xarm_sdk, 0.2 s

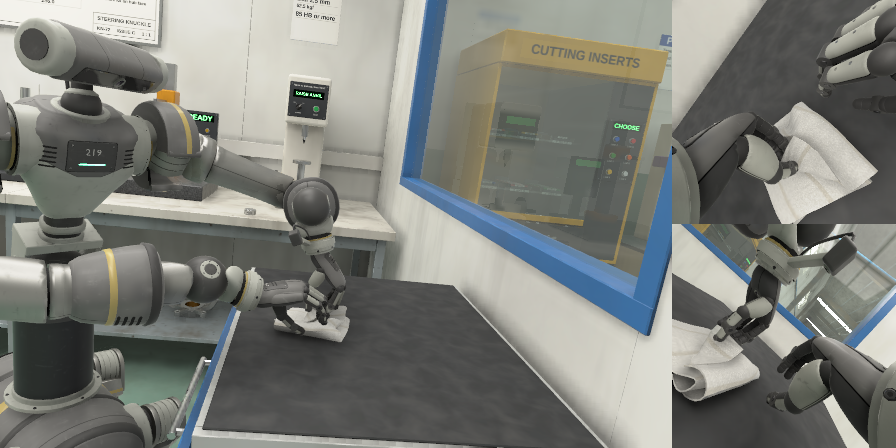R 625 199 50, 30 52 -80, 40 69 60, 27, tips 13 19 105, 17 59 105, 3 59 105, -10 60 102, -23 61 91. L 565 278 35, -29 -18 -94, -79 -51 34, 7, tips 13 -28 104, 17 -50 105, 3 -47 105, -10 -45 103, -23 -46 92. Camera 1139 -380 383, -63 75 -20, 75 65 12
right.set_servo_cartesian([625.1, 198.6, 50.2, 142.9, 0.0, 150.0])
right.set_gripper_position(284)
right.move_thumb(12.6, 19.4, 104.8)
right.move_index(17.5, 59.1, 105.0)
right.move_middle(3.4, 58.8, 104.8)
right.move_ring(-10.4, 59.6, 102.2)
right.move_little(-23.3, 60.9, 91.3)
left.set_servo_cartesian([564.9, 278.3, 35.0, 160.2, 0.1, -57.0])
left.set_gripper_position(75)
left.move_thumb(13.0, -28.5, 104.4)
left.move_index(17.5, -49.6, 105.2)
left.move_middle(3.4, -46.8, 105.3)
left.move_ring(-10.4, -44.6, 102.8)
left.move_little(-23.4, -46.5, 92.2)

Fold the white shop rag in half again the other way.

right.set_servo_cartesian([625.1, 198.6, 50.3, 142.9, 0.0, 150.0])
right.set_gripper_position(287)
right.move_thumb(12.7, 19.5, 104.8)
right.move_index(17.1, 59.4, 105.0)
right.move_middle(3.7, 59.1, 104.6)
right.move_little(-23.3, 60.5, 91.5)
left.set_servo_cartesian([565.9, 279.4, 33.9, 160.2, 0.1, -57.0])
left.set_gripper_position(0)
left.move_thumb(13.0, -32.4, 104.4)
left.move_index(17.5, -45.2, 105.2)
left.move_middle(3.4, -41.8, 105.3)
left.move_ring(-10.4, -38.6, 102.2)
left.move_little(-23.4, -40.5, 92.2)
